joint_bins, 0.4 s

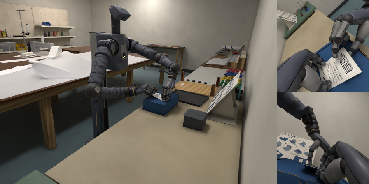R joints 3 49 -66 122 -84 -74 123, 423 -172 909, 90 13 -41, 43 -24 87, 14, tips 15 25 124, 15 65 126, 6 44 73, -10 40 65, -22 40 58. L joints 71 -4 -82 59 96 -61 -50, 497 -184 894, 1 0 -100, 26 97 0, 41, tips 15 -19 125, 22 -75 125, 4 -74 125, -13 -75 122, -27 -77 109. Torso joints 709. Base. Camera 619 -1375 1347, -25 91 -34, 96 27 3

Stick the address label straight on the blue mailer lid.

124 127 126 130 123 125 127 27 129 132 129 128 128 128 128 128 128 128 128 128 129 127 129 128 128 128 129 128 128 129 101 128 128 128 127 129 128 128 128 128 128 128 128 128 128 128 128 128 128 128
